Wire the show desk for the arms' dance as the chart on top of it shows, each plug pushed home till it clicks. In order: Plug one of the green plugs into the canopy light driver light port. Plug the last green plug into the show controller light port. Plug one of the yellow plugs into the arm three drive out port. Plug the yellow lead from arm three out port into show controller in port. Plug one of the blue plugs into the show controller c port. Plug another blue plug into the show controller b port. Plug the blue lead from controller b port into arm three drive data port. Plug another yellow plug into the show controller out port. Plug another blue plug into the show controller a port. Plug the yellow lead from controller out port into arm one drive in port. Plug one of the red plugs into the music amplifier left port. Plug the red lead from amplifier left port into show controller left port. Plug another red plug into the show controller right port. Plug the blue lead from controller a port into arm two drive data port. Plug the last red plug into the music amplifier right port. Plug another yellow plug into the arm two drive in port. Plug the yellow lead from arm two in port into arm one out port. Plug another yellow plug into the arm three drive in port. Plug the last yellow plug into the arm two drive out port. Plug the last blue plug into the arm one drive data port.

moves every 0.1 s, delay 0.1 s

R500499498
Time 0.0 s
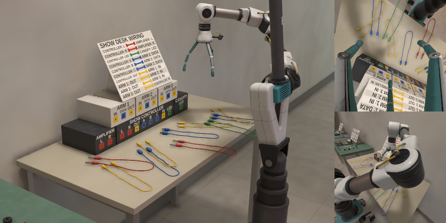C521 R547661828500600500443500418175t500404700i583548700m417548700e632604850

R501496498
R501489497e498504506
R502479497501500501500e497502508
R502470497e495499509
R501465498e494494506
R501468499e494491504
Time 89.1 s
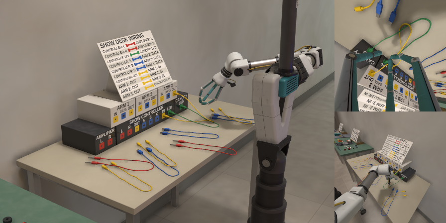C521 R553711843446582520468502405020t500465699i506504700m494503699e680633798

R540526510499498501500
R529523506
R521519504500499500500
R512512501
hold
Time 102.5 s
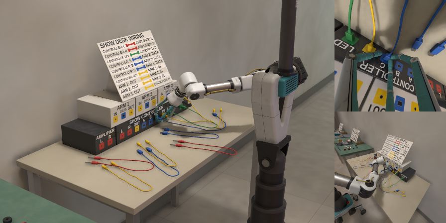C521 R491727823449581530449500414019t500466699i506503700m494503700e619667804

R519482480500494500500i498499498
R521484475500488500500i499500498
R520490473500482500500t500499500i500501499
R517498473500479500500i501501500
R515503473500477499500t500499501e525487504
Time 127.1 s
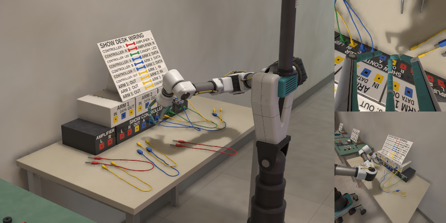C521 R485716778471585545424509435020t500465699i506503700m494503700e581670789

R483524461501505498500
R487518470501504499500
R490513477
R494507486
hold
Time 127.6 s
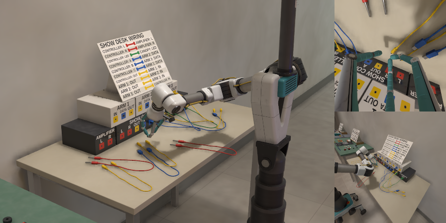C521 R479724765477585547420511441020t500465699i506503700m494503700e572674780

hold
hold
hold
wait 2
R500505499500502500500
R499511499500503500500
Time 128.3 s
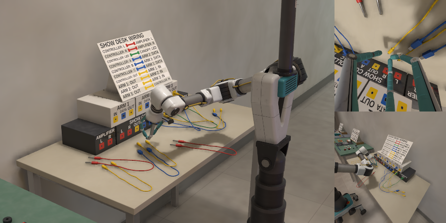C521 R478725764477585547420511441020t500465699i506503700m494503700e571674779

R498517499500505500500
R497519500500506500500
R498518499
R499516499500503500500
R500513498
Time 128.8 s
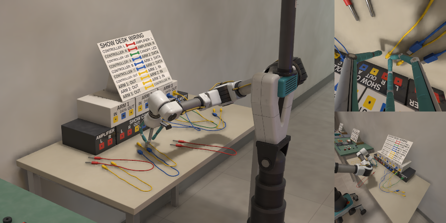C521 R478733764480585548417511446020t500465699i506503700m494503700e570677776

R500510499
R500507499i502501500
Ri505502502
Ri509505504
Ri512507505
Ri513508505
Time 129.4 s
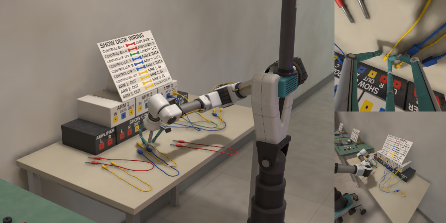C521 R477735764480585548416510446018t500465699i502501697m492504700e570678775

Ri514509505
Rt500504500i501501502m506498499
hold
Rt500504500i501501503
Rt500504500i501501502
Rt500504500
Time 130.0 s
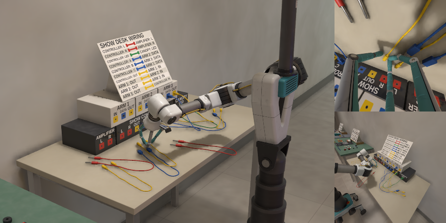C521 R477735764480585548416510446013t500470699i500500698m492503701e570678775

R501504501t500504500
R501505501t500504500
R501506501t500504500
Rt500504500
Rt500505500m504500499
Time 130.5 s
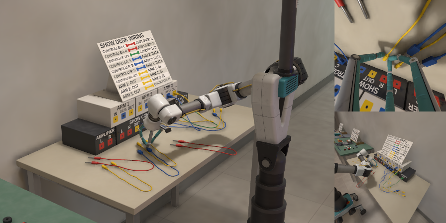C521 R477735764479585548416510446010t500475699i500500698m492503701e570678775

R501506502
Rt500505500i503502502
Rt500506498i496498499m512495495
R501505501499500500500t500517494i483490491m525487487
R501501501t500527490i471483483m538480479
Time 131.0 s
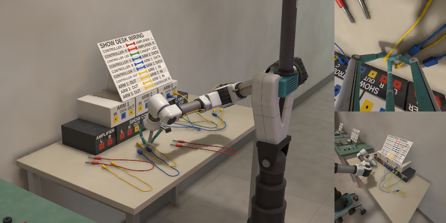C521 R477735764480585549416511446007t500479698i500500697m493502700e570678775

R501494500t500528489i468482480m540479476
R502485502500498500500
R503476506500493500500
R506474512501487500500t500518495i478486488m532485484
R508481518501482500500t500516495i480487489m530486485e526484532
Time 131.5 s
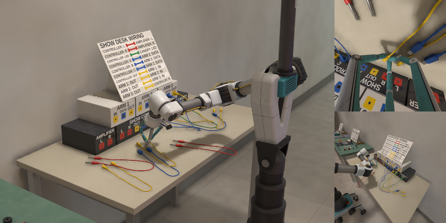C521 R478729766477585547420510441006t500481697i498501697m492501700e573676779

R510489523501478500500
R509494525500477500500
R508498526500476500500
R504500527501476501500
R499501525501480501500
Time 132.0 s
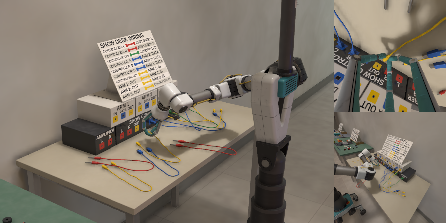C521 R480727776463585538442511419006t500481697i499501697m493501700e587671792

R492502520501486501500
R490502513500492500500
hold
hold
hold
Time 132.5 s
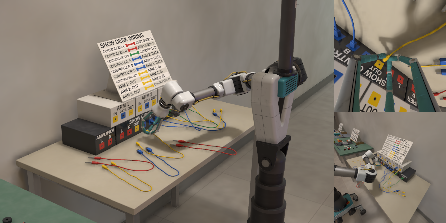C521 R477728781458585533453511412006t500481697i499501697m493501700e590669795

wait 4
R497499501
R494499503
R490498505
R488498506
R488498507
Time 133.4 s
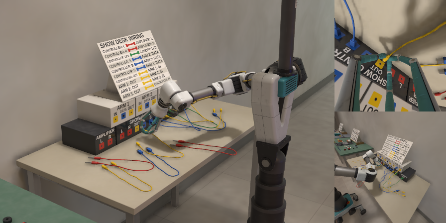C521 R474728783458585533453511412006t500481697i499501697m493501700e589668795

R489498507
R491498506
R492498504
R494498503501500501500
R495498502
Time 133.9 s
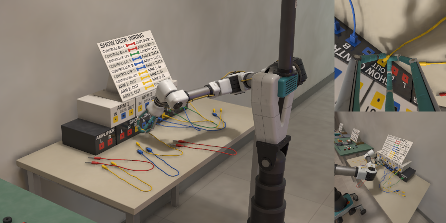C521 R471728786458585533453511412006t500481697i499501697m493501700e587668794

R495498502
R495499502
R495499502
R495498503t500518494i477486487m532485483
R495498503t500521493i474484485m535483481
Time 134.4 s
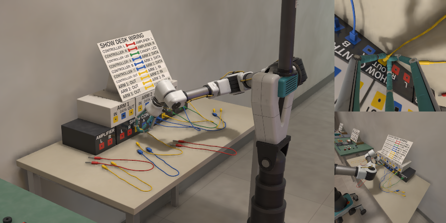C521 R469728787458584533453511412005t500481697i499501697m493501700e585668793

R494498504t500524491i471482482m538481478
R494498504t500526491i469481481m540480477
R493497505
R492497506t500525491
R491497506
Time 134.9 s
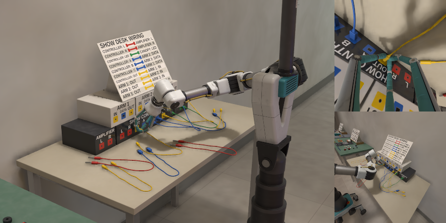C521 R468728787458584533453511412004t500481697i499501697m494501700e585668793

R491497506
R492497505
hold
hold
R493498505
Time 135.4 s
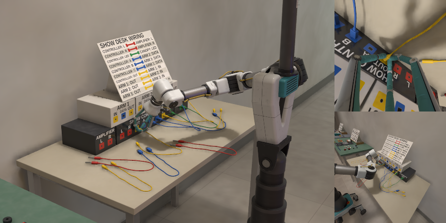C521 R467728788458585533453511413004t500482697i501501697m495501700e584667792

hold
Rm537480477
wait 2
R496499503
R498499501
R500499500
R502499498
hold
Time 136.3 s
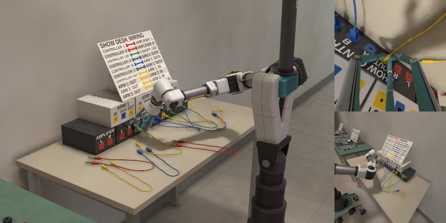C521 R467728788458584534453511413003t500482697i501501697m495501700e584667792

hold
hold
Rt500495500i499499500m506499497
Rt500489500i505502502m500502499
Rt500489500m500502499
Rt500487500
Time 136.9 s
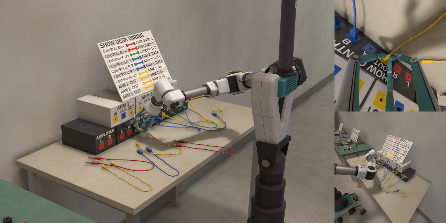C521 R467728788457584534453511412010t500476697i502502698m493502700e585667793

Rt500493502
Rt500498502
Ri500500501
hold
Rt500499500
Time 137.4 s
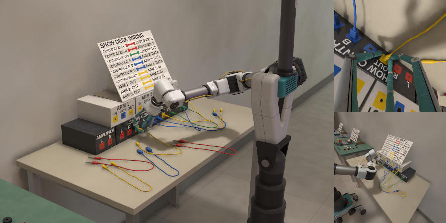C521 R467728788458584534453511412020t500465700i506504699m494503699e585667793

Ri499500499
Rt500499501
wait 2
R504493495
R509487490
R514481481500502500500e503493505
R517480471500505501500
R516482458499510502500
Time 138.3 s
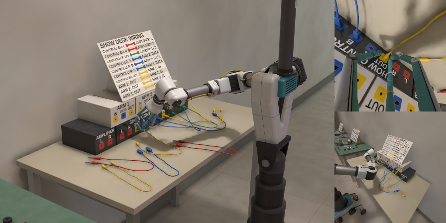C521 R471723784458584534451511413020t500465700i506504699m494503699e586666794

R514487446499515503500
R512492439498519504500
R510497436498521505500
R509501437498522506500
R509505438499521505500
